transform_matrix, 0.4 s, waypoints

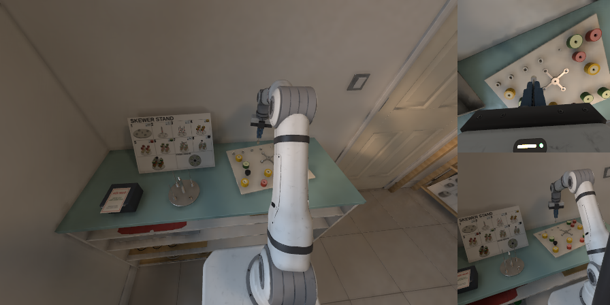R 685 -93 142, 0 0 -100, -26 -96 0, 3. Base. Camera 6 142 671, 72 -6 -69, -9 -100 0
matrix: 0.965 -0.263 0.002 0.685 -0.263 -0.965 -0.003 -0.093 0.003 0.002 -1.000 0.142; gripper: 0.003
base: 0.000 0.000 0.000

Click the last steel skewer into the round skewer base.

matrix: 0.998 0.057 0.000 0.595 0.057 -0.998 -0.004 0.029 0.000 0.004 -1.000 0.164; gripper: 0.000
